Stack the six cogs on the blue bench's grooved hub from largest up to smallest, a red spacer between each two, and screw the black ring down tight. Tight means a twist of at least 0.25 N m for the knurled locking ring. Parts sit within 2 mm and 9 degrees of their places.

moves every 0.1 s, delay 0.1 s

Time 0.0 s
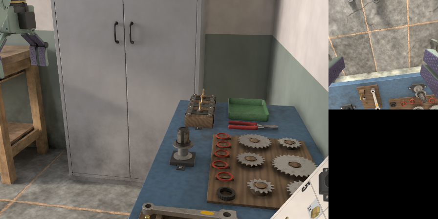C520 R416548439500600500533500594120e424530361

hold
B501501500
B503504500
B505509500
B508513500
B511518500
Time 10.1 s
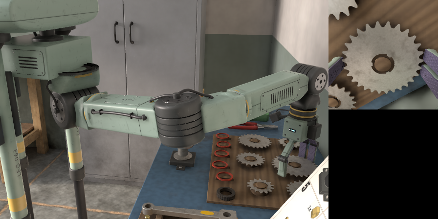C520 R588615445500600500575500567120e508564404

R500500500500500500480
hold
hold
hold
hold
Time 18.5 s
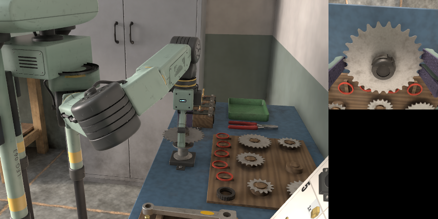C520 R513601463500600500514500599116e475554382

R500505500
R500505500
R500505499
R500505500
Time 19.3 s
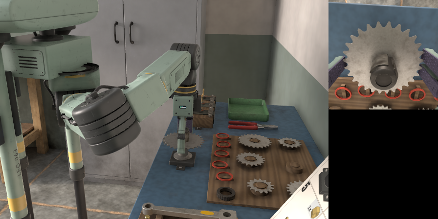C520 R513605463500600500513500599116e475556382

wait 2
R500500500
R500501500
hold
R500501500
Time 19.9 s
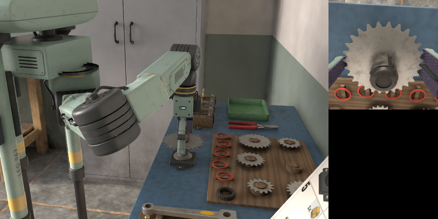C520 R513605463500600500514500599116e475557382

hold
hold
R500501500500501500514
hold
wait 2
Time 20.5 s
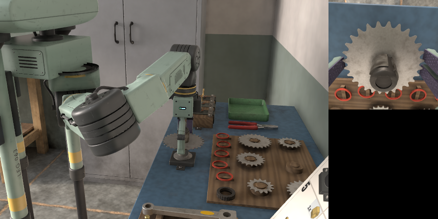C520 R513605463500600500514500599120e475557382

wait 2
R500498500
R500496500
R500495500
R500494500
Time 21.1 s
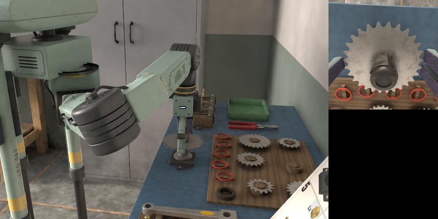C520 R513605463500600500514500599120e475556382

R500493500
R500493500
R500494500
R500496501
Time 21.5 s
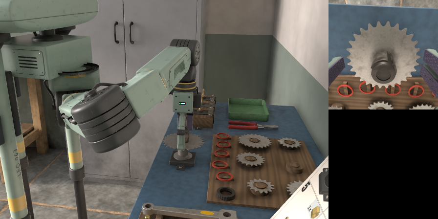C520 R513601463500600500514500599120e475555382

R500498501
R500499500
hold
hold
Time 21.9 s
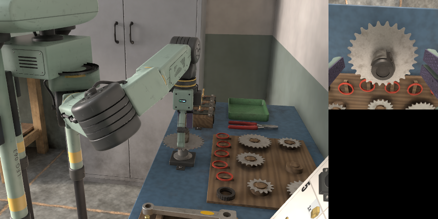C520 R513600463500600500514500599120e475554382

R500495500
R500488500
R500482500
R501479500
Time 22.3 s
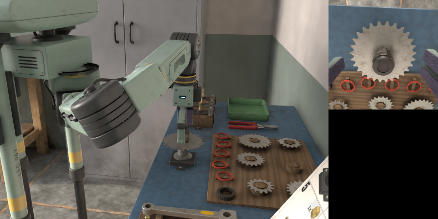C520 R513596463500600500514500599120e475552383

R504476500
R509475501500501500460
R518481501500501500460e508486509
R527489501500500500460
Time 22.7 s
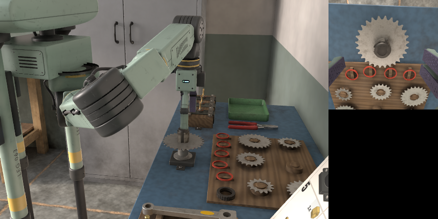C520 R518586463500600500515500599113e477547385

R533497502500500500460
R536502503500501500460
R535507504499501500460
R534511503499501499462
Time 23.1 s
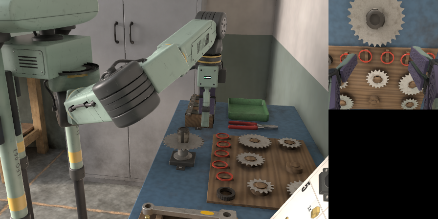C520 R533586464499600500516500599078e486546391

R527519502
R519527502
R510530501
R503529501
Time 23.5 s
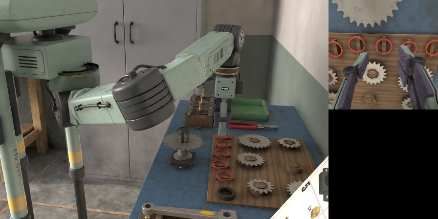C520 R542596465499600500516500599049e491551392

R500527500501501499500
R500523500
R500518500
R500513501500500500500
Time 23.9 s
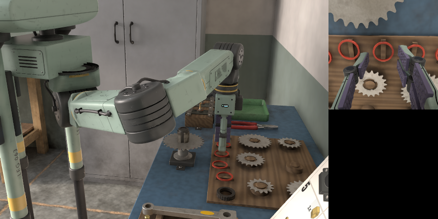C520 R542606465500600500517500598049e491555391

R500507500
hold
hold
hold
R500502500
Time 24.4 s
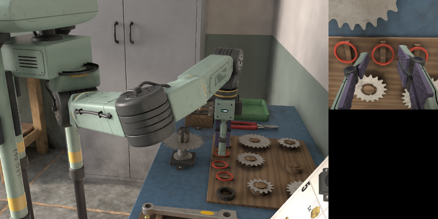C520 R542608465500600500517500598049e491557391

R500504499
R500506499
R500506500
R500506500
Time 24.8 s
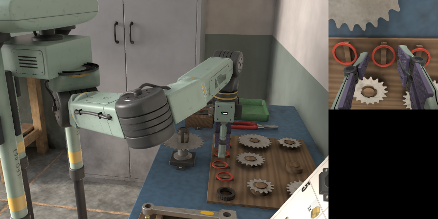C520 R542610465500600500517500598049e491558390

R501504500
R501502500
hold
hold
R500500500500500500486
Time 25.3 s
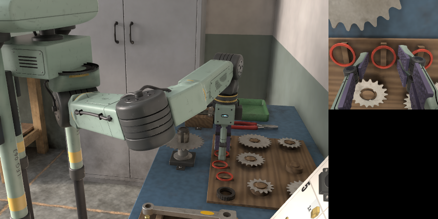C520 R542612465500600500517500598049e491559390

hold
hold
hold
hold
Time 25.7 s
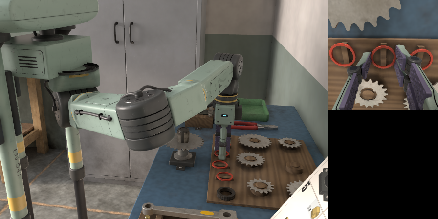C520 R542612465500600500517500598041e491559390

hold
hold
hold
R500494500
R500487500
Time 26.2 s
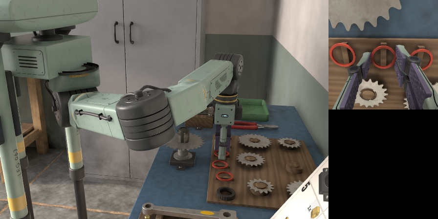C520 R542611465500600500517500598040e491558390

R500481500
R500478499
R500473499
R499469499
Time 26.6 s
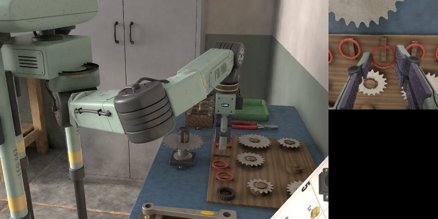C520 R542601465500600501517499598040e491554391

R495467499
R491467498
R481472497
R472479497
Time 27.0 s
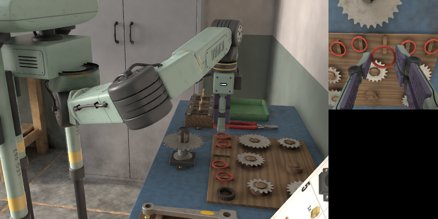C520 R537587464501600500517500598040e488548391

R467487497e479490492
R465493497e478493491
R466497498e481499491
R468501498
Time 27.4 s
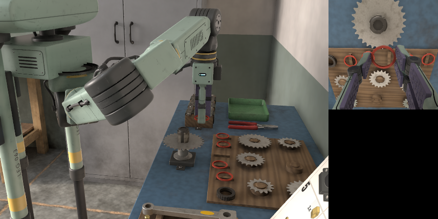C520 R524583463501600500517500598040e480545388

R473507499
R480513500
R490515500
R497513500
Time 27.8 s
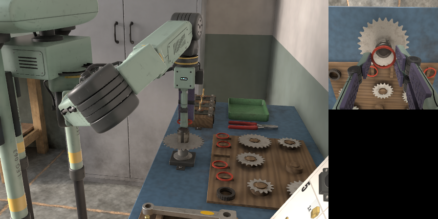C520 R514587462500600500517500598040e474548384

R499510500
R500506500
R500503500
R500503500
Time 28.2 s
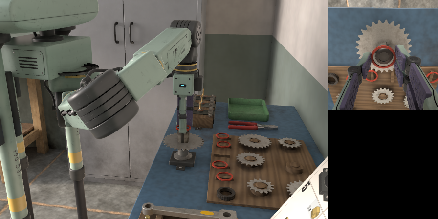C520 R514590462500600500517500598040e474549384

R500503500
R500502499
hold
hold
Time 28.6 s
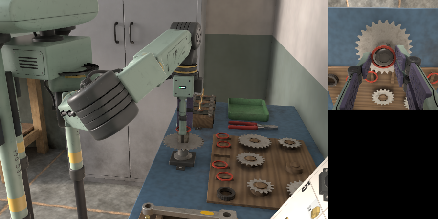C520 R514591462500600500517500598040e474550383

hold
R501501501
R501502502
hold
R500501501
hold
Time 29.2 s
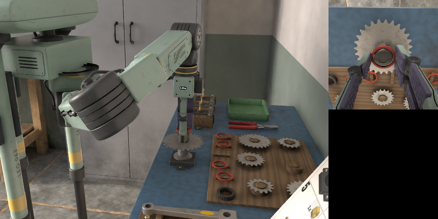C520 R514592463500600500517500598040e474550384

R500501500
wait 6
R500500499
hold
hold
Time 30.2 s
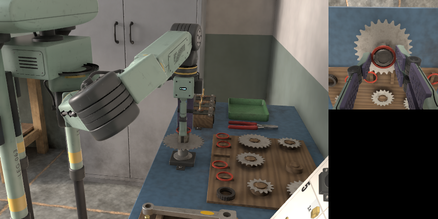C520 R514592462500600500517500598040e474550383

hold
R499501500
hold
R500501500
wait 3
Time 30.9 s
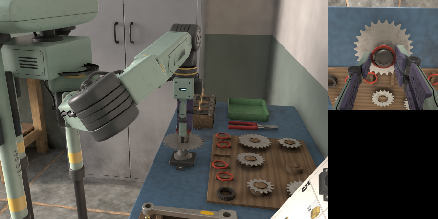C520 R514592462500600500517500598040e474550383

R500501500
R500502500
R500503500
R500504500
R500505500
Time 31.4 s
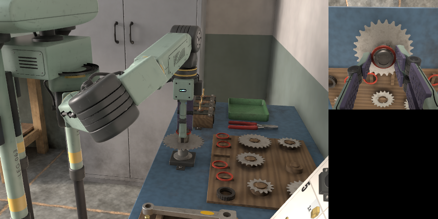C520 R514594462500600500517500598040e474551383

R500505500
R500505500
R500505500
R500506500
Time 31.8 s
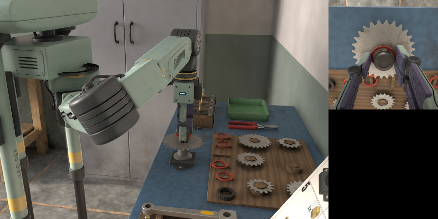C520 R514596462500600500517500598040e474552383

R500506500
R500504500
R500503500
R500503500
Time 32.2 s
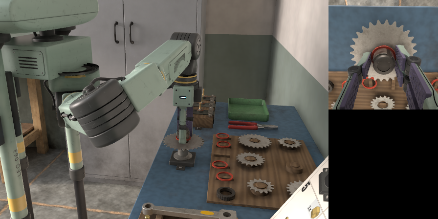C520 R514598462500600500517500598040e474553383

R500503500
hold
hold
R500500500500500500514
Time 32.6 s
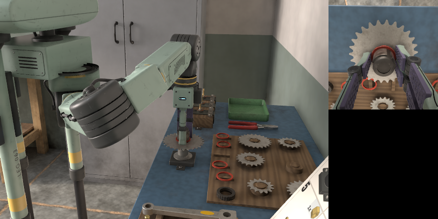C520 R514599463500600500517500598040e474553382

R500500500500500500512
hold
hold
hold
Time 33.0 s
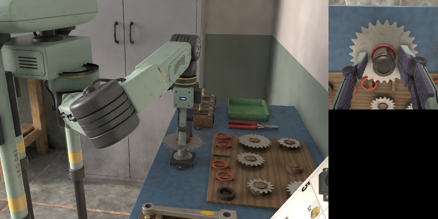C520 R514599463500600500517500598053e474553382

hold
R500495500
R500489499500500500540
R500482500500500500540
R500478500500500500540
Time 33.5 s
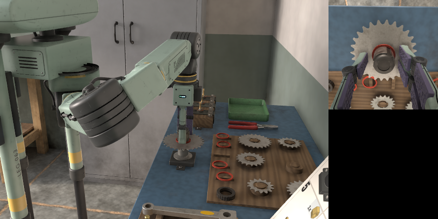C520 R514596462500600500517500598057e474551383

R502475501500500500540e500484506
R506475503500500500540
R517482507500500500533
R529491511
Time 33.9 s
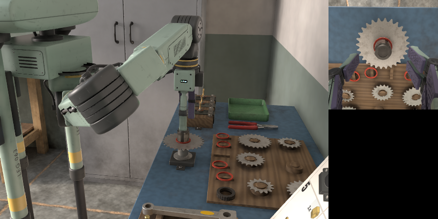C520 R516585463501600500517499598090e476545386

R534499513
R535503514
R537504513
R538504513
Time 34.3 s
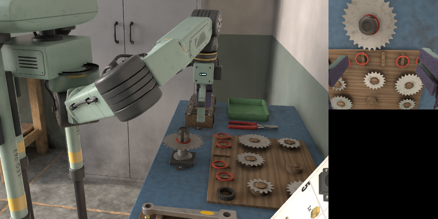C520 R531584469500600500517500598110e489544394

R539505514
R540506514500501499500
R540507514
R540508514
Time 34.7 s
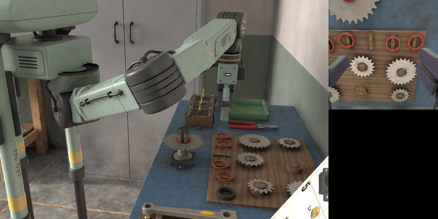C520 R546586474499600500518500598110e497544401

R539509514
R536510513
R531515511
R524522509
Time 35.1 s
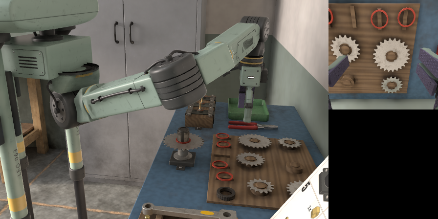C520 R565590481499600500518500598110e510547413

R515527506500500499500
R508529503
R503526501
R501523500
